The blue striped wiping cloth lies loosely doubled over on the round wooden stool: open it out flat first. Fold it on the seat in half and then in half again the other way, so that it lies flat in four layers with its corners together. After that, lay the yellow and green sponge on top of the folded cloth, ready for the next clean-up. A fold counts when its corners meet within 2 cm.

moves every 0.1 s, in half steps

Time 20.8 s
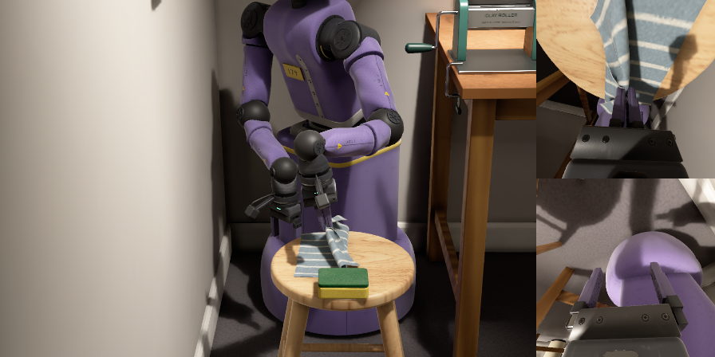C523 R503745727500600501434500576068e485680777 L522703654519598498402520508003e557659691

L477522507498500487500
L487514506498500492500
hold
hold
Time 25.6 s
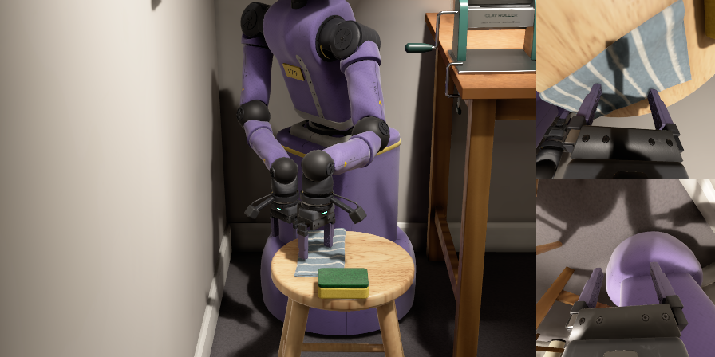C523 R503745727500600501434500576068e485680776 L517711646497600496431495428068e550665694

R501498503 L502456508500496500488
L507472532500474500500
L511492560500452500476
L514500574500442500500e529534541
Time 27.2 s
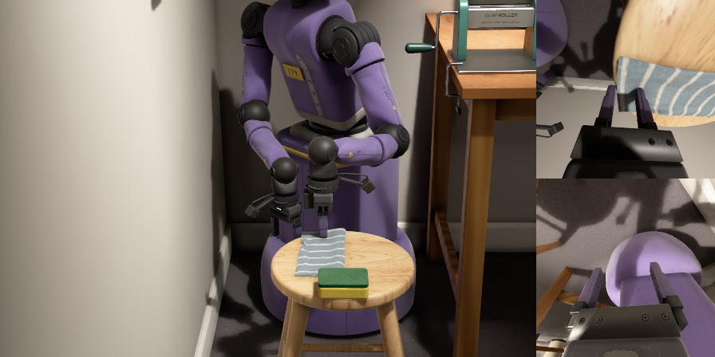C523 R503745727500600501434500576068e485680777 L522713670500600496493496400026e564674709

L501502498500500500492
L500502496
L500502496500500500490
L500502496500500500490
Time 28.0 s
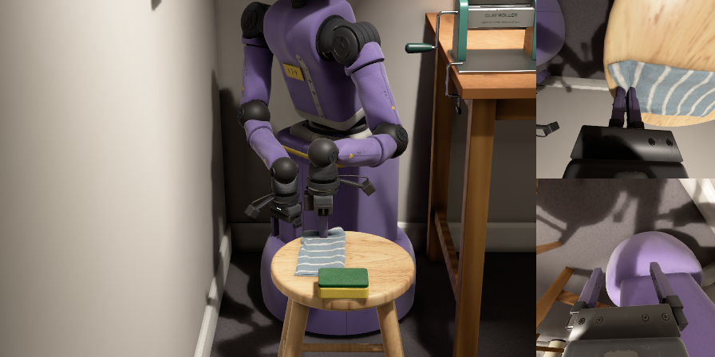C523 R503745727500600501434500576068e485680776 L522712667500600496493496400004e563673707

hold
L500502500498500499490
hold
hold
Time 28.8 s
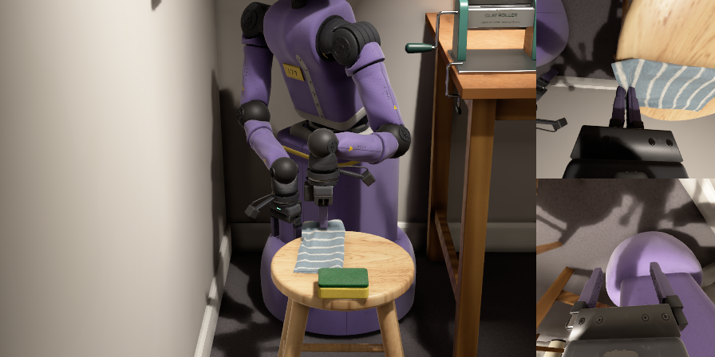C523 R503745727500600501434500576068e485680777 L522709671500600495493495400003e565674709

L506476545
L505480543
L502488527
hold
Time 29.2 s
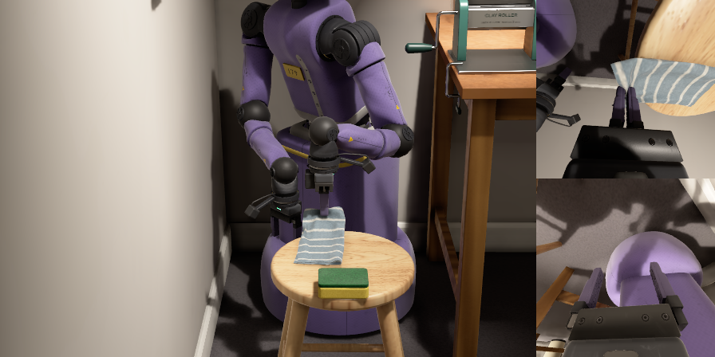C523 R503745727500600501434500576068e485680777 L523705678500600495493495400003e567675712

hold
hold
L499484497507500500500e496486475
L499470490514502499500e493476456
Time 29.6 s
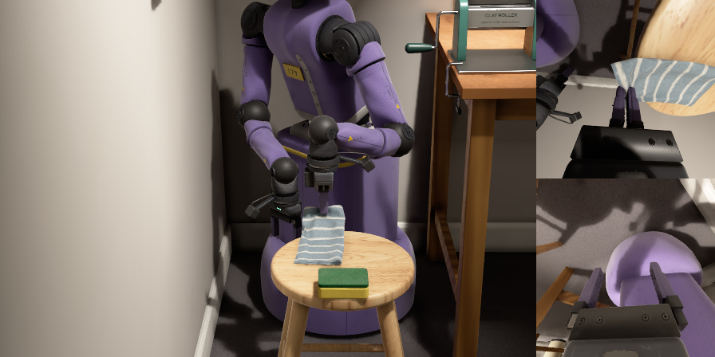C523 R503745727500600501434500576068e485680777 L523703678500600499493499400003e567674710

L498466480514502499500e491472453
L496468472510502499500e490468454
L495474462507502500500e488466453
L493482454504502500500e485464454
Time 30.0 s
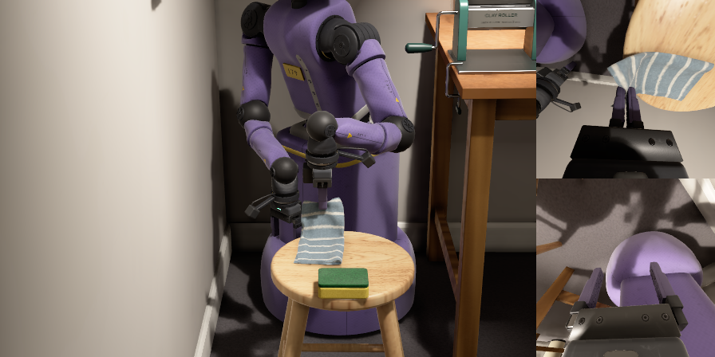C523 R503745727500600501434500576068e485680777 L522697670501600507491507401003e565667700

L491490448504502500500e482462457
L493496445505502499500e478458459
L493502442505502499500e472460460
L492510444504502500500e461472468
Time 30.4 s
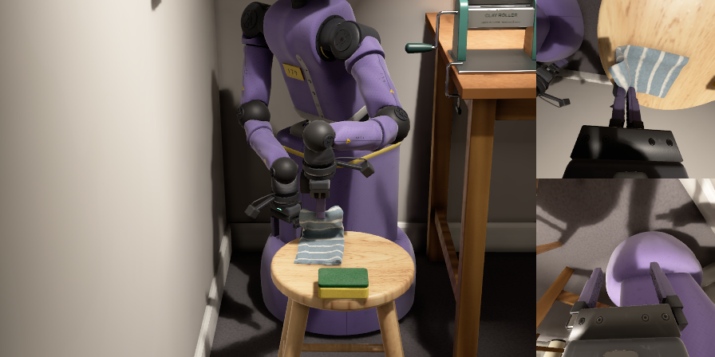C523 R503745727500600501434500576068e485680777 L520697657502599512490512401003e561658691

L492516447504502500500
L494522452504502500500
L494528459504502500500
L493528468504502500500
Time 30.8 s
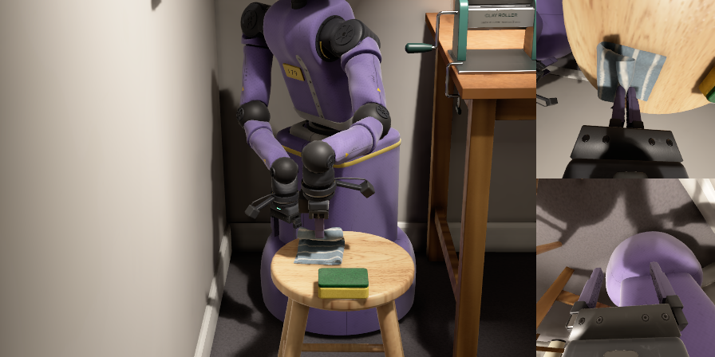C523 R503745727500600501434500576068e485680777 L519703647502598518489518402003e550654687

L496518484
L499504497498502499500
hold
hold
hold
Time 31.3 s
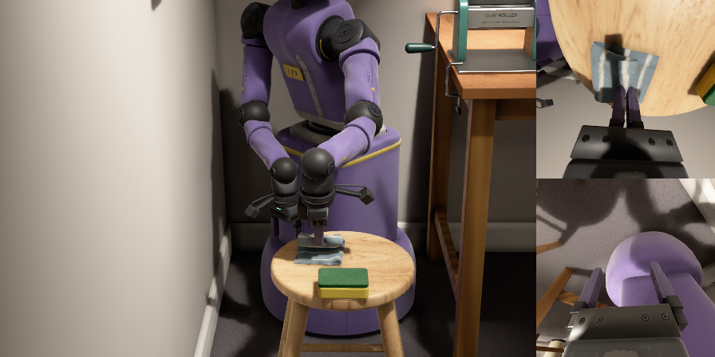C523 R503745727500600501434500576068e485680777 L518705645503598518488518402003e545653686

hold
L500498507
hold
hold
L501498505
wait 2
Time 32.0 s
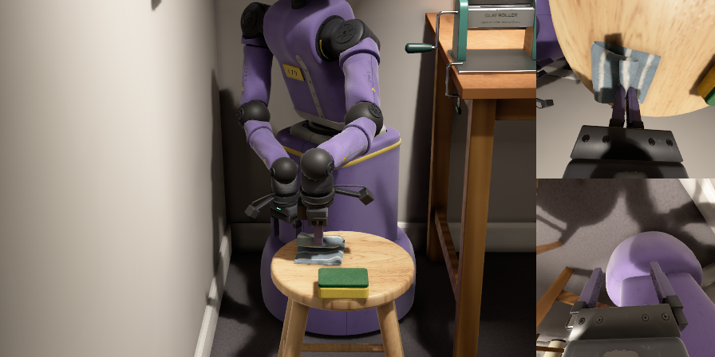C523 R503745727500600501434500576068e485680777 L518705646503598518488518402003e546653686

L502500497
L503506490
L501516494
L502520497498500499512
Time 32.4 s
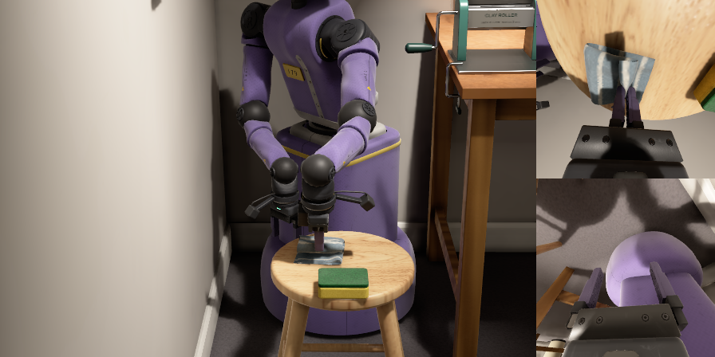C523 R503745727500600501434500576068e485680777 L519708643503598518489518402003e542652685

L501512498493500500500
L501500498487500502527
L501496498485500502500
L500494500487500502500
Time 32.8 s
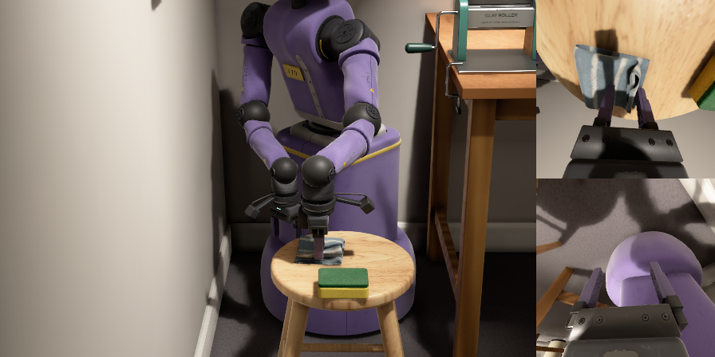C523 R503745727500600501434500576068e485680777 L518709642502599511488511401030e545654686

L502490501492500502500
L502484501495500501500
L501472503490500501500
L504464509486500501485
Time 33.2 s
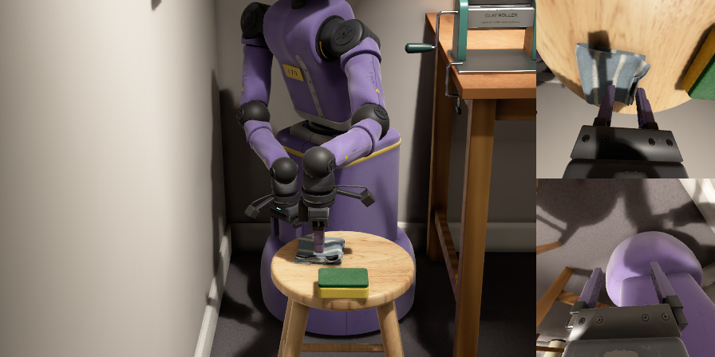C523 R503745727500600501434500576068e485680777 L518705642501600502488502401030e549655687

L519476523489500503500
L534492537495500501471
L542500543497502501500
L541502541
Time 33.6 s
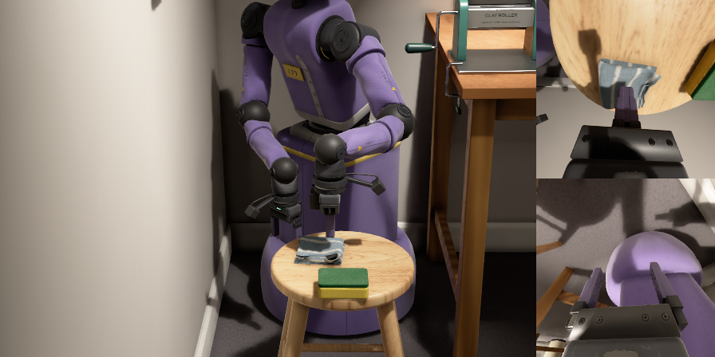C523 R503745727500600501434500576068e485680777 L526703649500600497487497401000e563656691

L527502525500500500500
L510500511
hold
hold
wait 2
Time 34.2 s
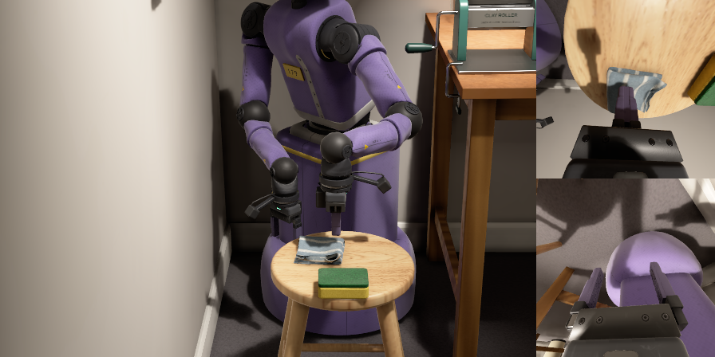C523 R503745727500600501434500576068e485680777 L528703651500600497487497401000e568656692

L502498501
hold
hold
hold
L502506501
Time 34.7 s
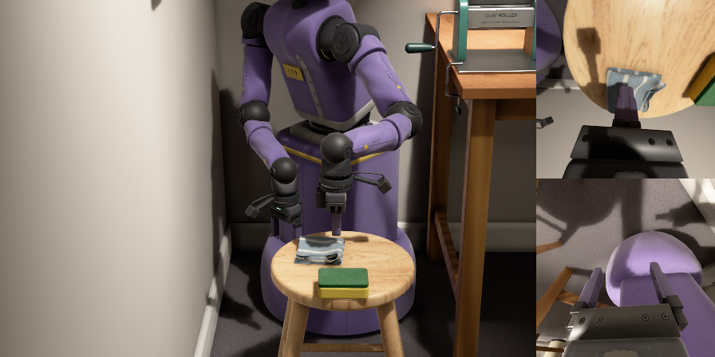C523 R503745727500600501434500576068e485680777 L528703651500600497487497401000e568656692

L500516500
L500526500
L501534503
L502530504
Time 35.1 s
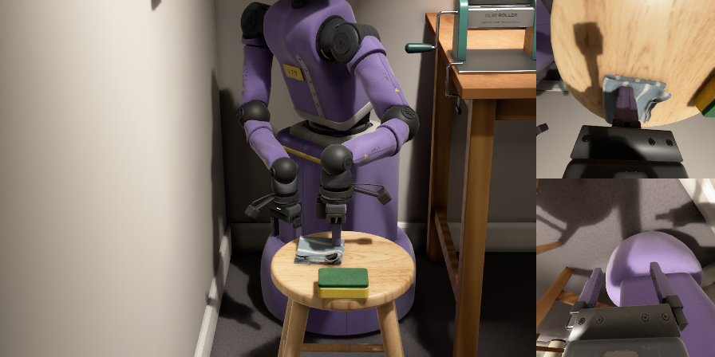C523 R503745727500600501434500576068e485680777 L528710650500600498487498401000e566658693

L501520503498500499514
L500508496
L499500490500500500526
L498500487
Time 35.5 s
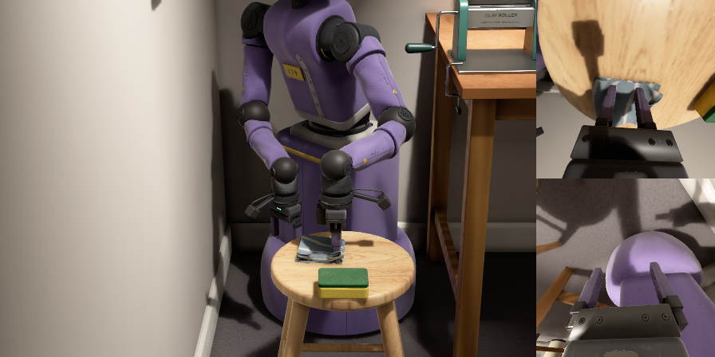C523 R503745727500600501434500576068e485680777 L528712648500600497487498401028e564659693

L498500487500500500514
L498500487
L500500488499500502514
L498500487
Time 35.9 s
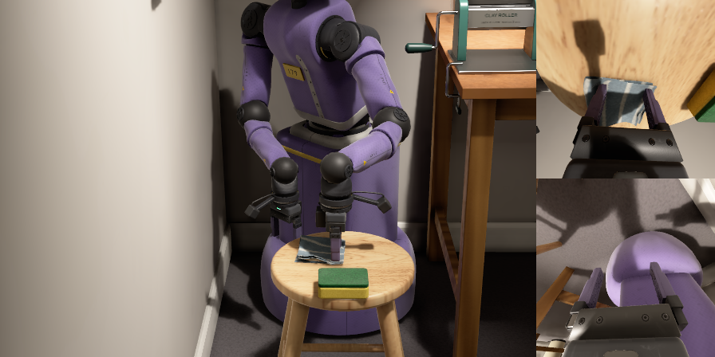C523 R503745727500600501434500576068e485680777 L527712645499600498487498401054e561659691

L498500487498500499515
L499500486
L499500490
L499494495
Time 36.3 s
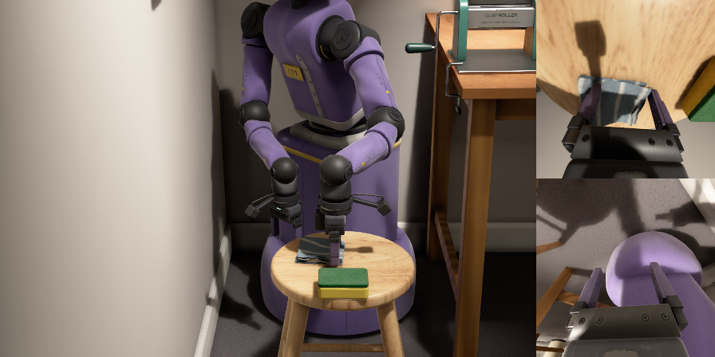C523 R503745727500600501434500576068e485680777 L527712642500600498487498401068e558658690

L501486498
L502470501
L502454497497502501500
L504454465488516500500
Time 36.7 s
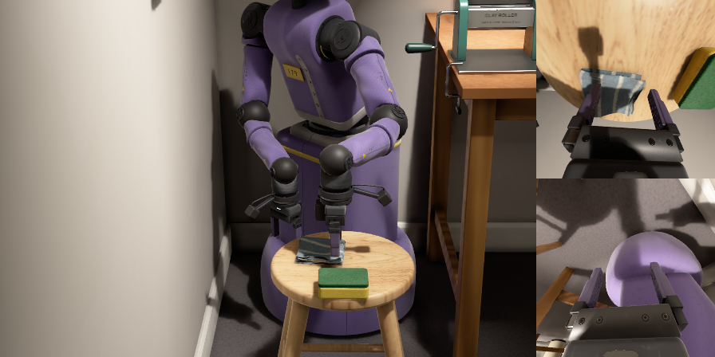C523 R503745727500600501434500576068e485680777 L527705640500600495485495401068e559656689

L508464432480530498500
L512482426480530498500
L514500434482522499500
L515508439480518498500
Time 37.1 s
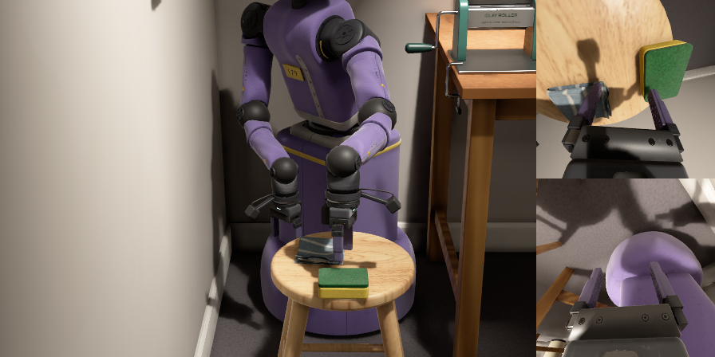C523 R503745727500600501434500576068e485680777 L530703624499598482466483408068e553651685

L515508444482516499500
L511502467488512497500
hold
hold
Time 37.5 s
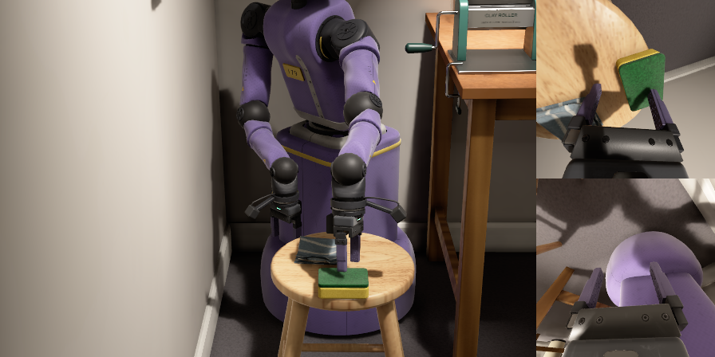C523 R503745727500600501434500576068e485680777 L531704617498597476459477412068e545647683

hold
hold
L501504505
L501512505497500501500
L500514507495500501500
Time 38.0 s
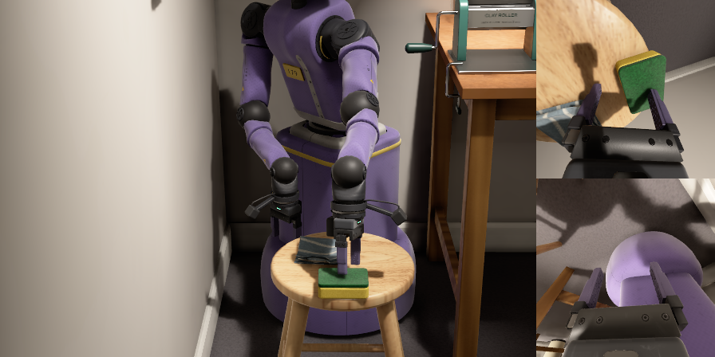C523 R503745727500600501434500576068e485680777 L531706617498597475460476412068e543646683

L502512508
L508506518500498500500
L511498532505500499500
L514496539510500499500
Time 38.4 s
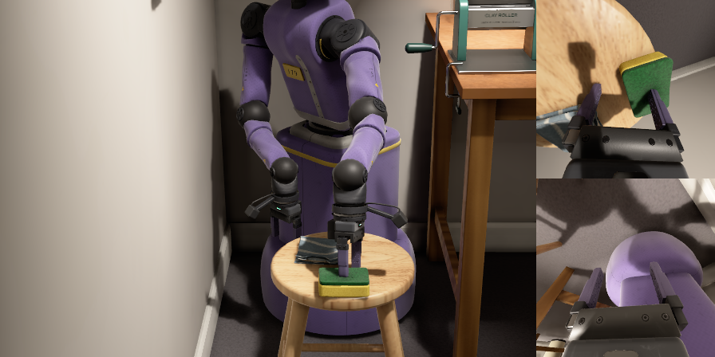C523 R503745727500600501434500576068e485680777 L532708619498597474460476412068e549651685

L514496539513500498500
L514496536513500498500
L514496536512500500500
L515496537512500500500
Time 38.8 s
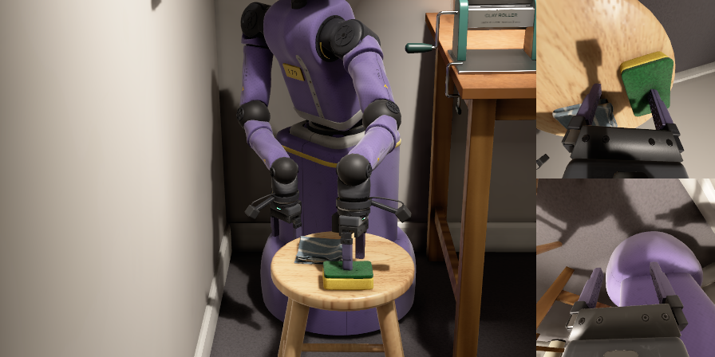C523 R503745727500600501434500576068e485680777 L535707626499598482460483410068e556653687

L515494534510500499500e522496502
L509484520508500498500
L502474504504498500500
L498478492499486502500
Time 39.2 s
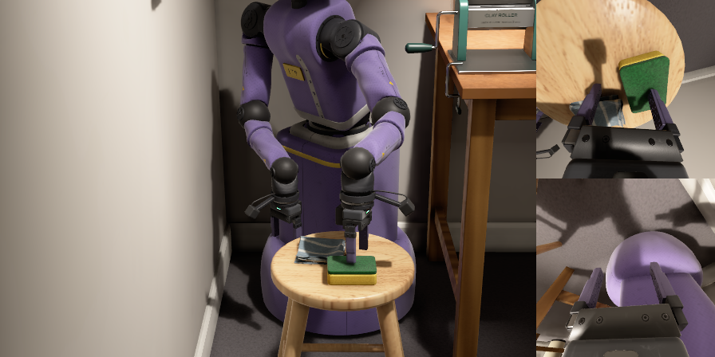C523 R503745727500600501434500576068e485680777 L536704629499599487460488409068e560651687

L499486483495476504500
L498490480494472506500
L498490480494470506500
L497490482494470506500
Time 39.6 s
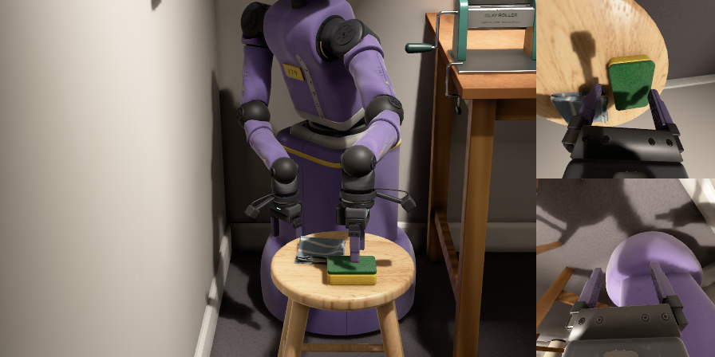C523 R503745727500600501434500576068e485680777 L536702625499599484477484404068e556650685

L498490485493472503500
L500492493495482501500
hold
L502496504
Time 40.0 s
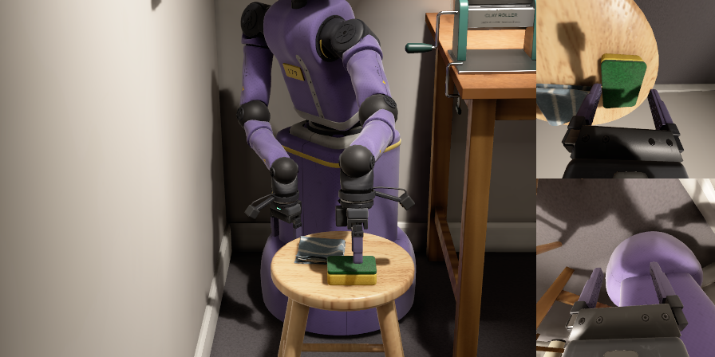C523 R503745727500600501434500576068e485680777 L535701621499598481494481402068e553649684

hold
hold
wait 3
L500496507
hold
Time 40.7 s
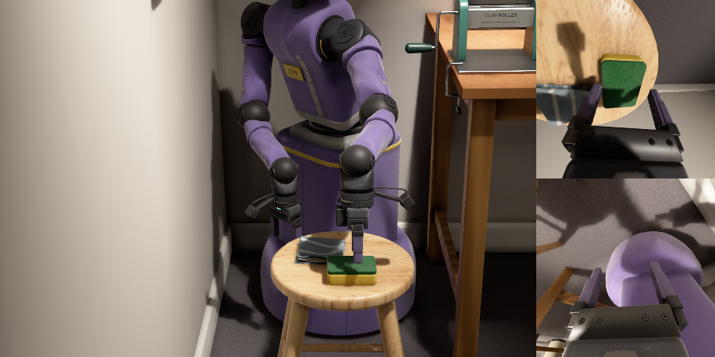C523 R503745727500600501434500576068e485680777 L535701621499598481494480402068e553649684

hold
hold
L502510504
L502522504
L502522504
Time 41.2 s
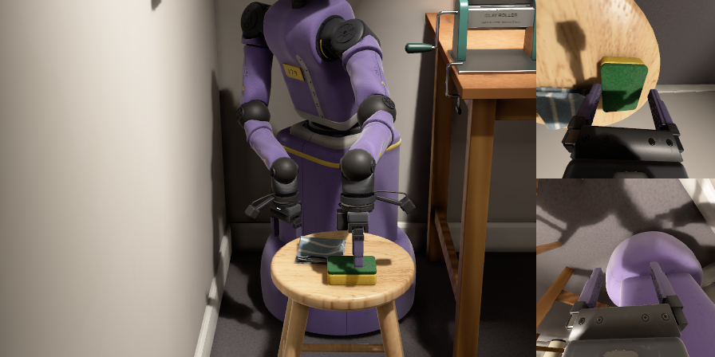C523 R503745727500600501434500576068e485680777 L536703621499598481494481402068e552649684

L502518504
L501516503
L501516503
L500510504
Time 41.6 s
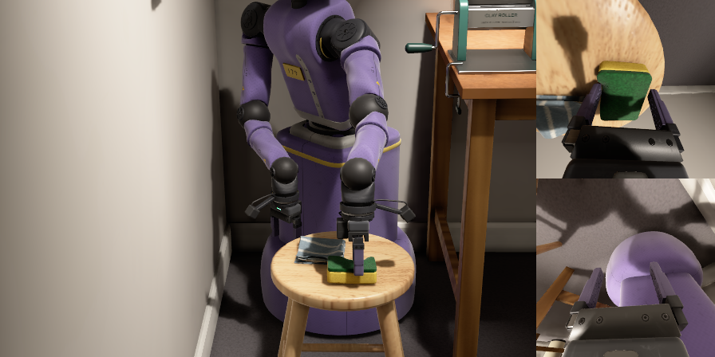C523 R503745727500600501434500576068e485680777 L536708621499598481494481402068e547648684

hold
hold
L501500505499500502493
hold
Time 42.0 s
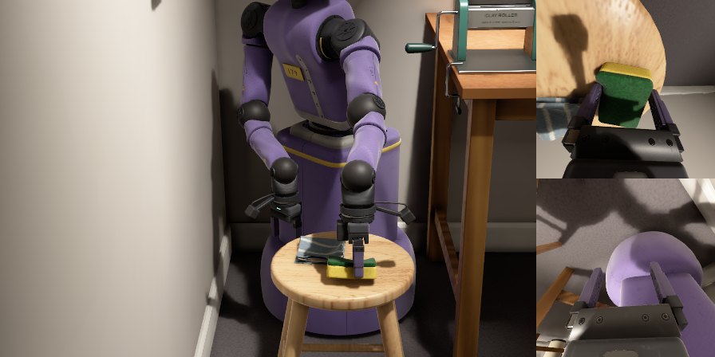C523 R503745727500600501434500576068e485680777 L536709621499598481494481402064e546648684

L501498505498500499500
L500496504498500499497
hold
hold
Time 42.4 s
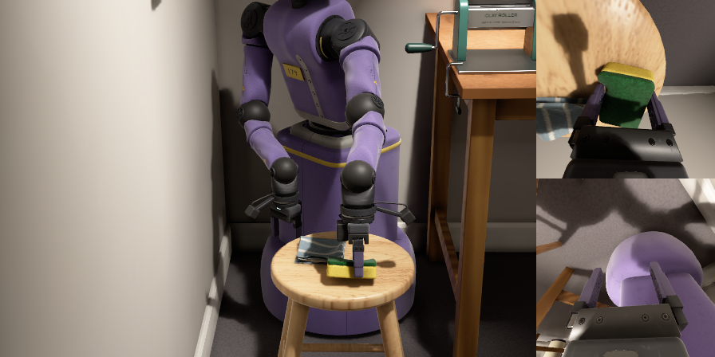C523 R503745727500600501434500576068e485680777 L536709620499598481494481402059e546647683

hold
L501498505497500501490
L501498505498500499490
hold
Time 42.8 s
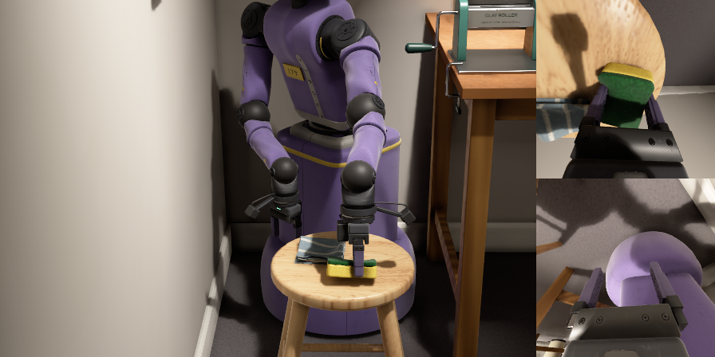C523 R503745727500600501434500576068e485680777 L536709620499598481494481402051e546648683

hold
hold
hold
L501478505499500502503
L500460507
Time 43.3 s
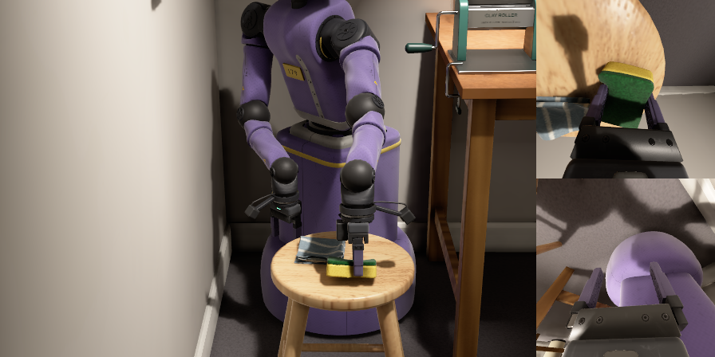C523 R503745727500600501434500576068e485680777 L536707620499598481494481402051e547648683

L498454515
L491456523498502499497
L484468535
L478482545500502500500
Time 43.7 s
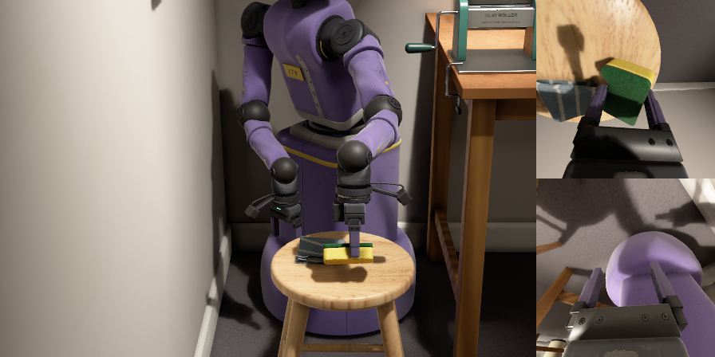C523 R503745727500600501434500576068e485680777 L534699624499598480493480402052e557650686

L477488551502504501500
L475492553502504501500
L477498551500504500500e520508510
L475502550502504501500
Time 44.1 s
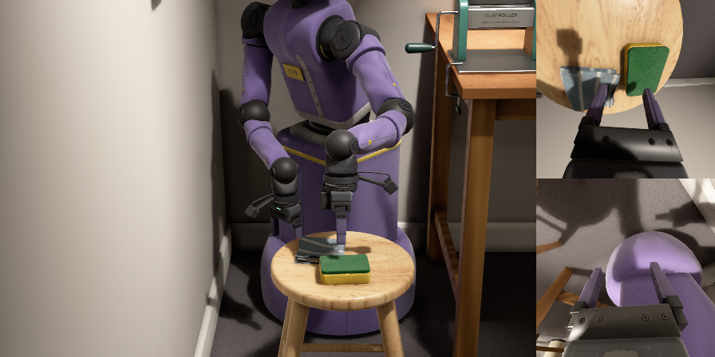C523 R503745727500600501434500576068e485680777 L528698634499598480490480403051e564653689

L476504548502504501500
L475508546
L478518541500502500500
L483526532500504500500
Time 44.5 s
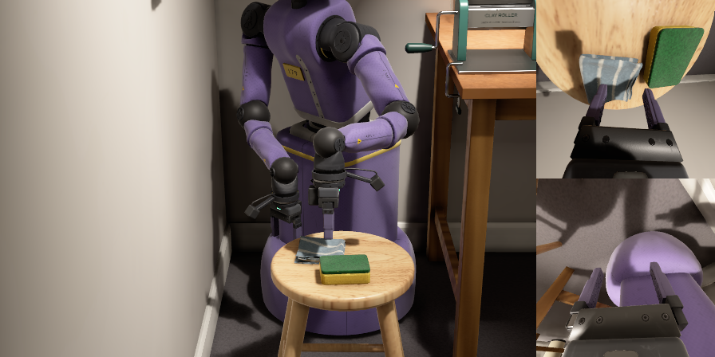C523 R503745727500600501434500576068e485680777 L523700644498598480488480403051e566655691

L491530518
L498528508
L502516504
hold
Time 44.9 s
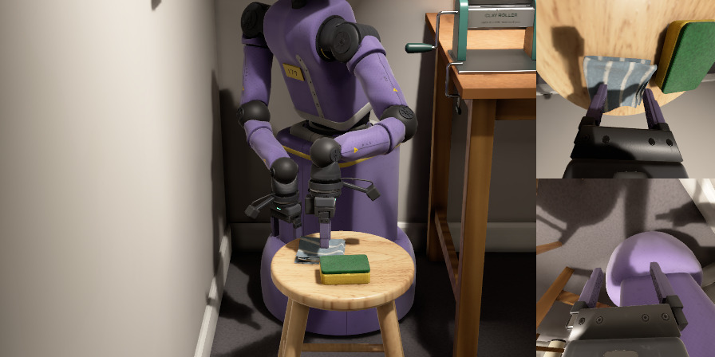C523 R503745727500600501434500576068e485680777 L522706646498598481486480403051e565658692

hold
hold
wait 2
L500498500
hold
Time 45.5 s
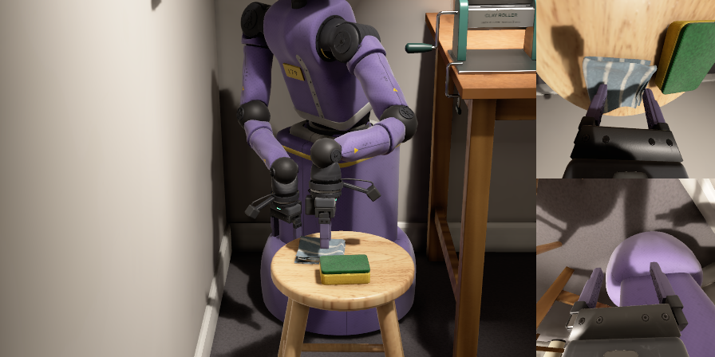C523 R503745727500600501434500576068e485680777 L522706645498598481486480403051e565658692

hold
hold
L502480501500496500507
L505464496500494500512
L513470478502492501500
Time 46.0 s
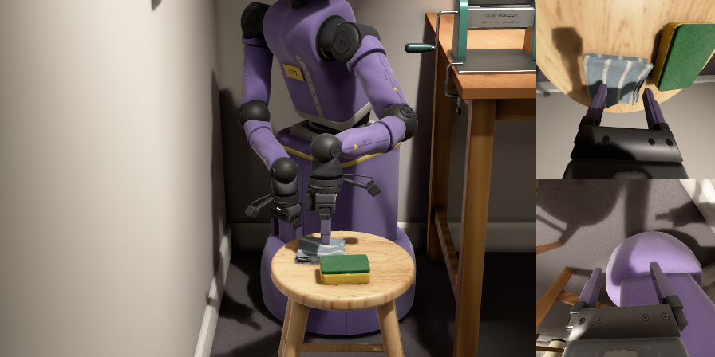C523 R503745727500600501434500576068e485680777 L522704645498598481488481403051e565657692

L519482460502492501516
L523486453500492500500
L524488452500492500500
L524494452500494500500
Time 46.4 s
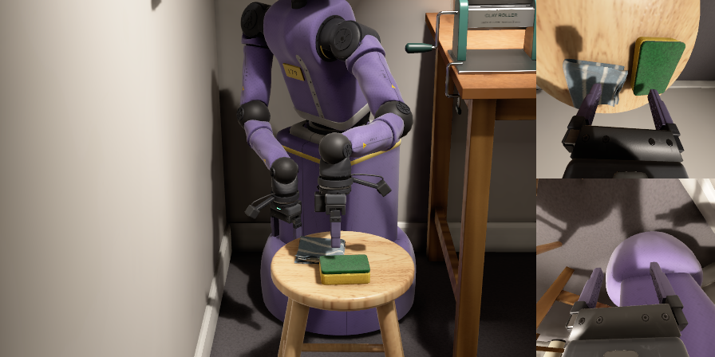C523 R503745727500600501434500576068e485680777 L527700635499598482495482402068e561654689

L524500452498494499500
L525504450498492499500
L523502453500492500500
L515500474
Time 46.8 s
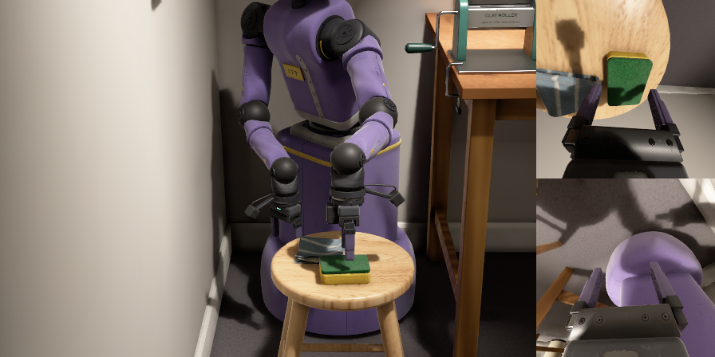C523 R503745727500600501434500576068e485680777 L532701623499599483500483401068e552650684

hold
hold
hold
hold
hold
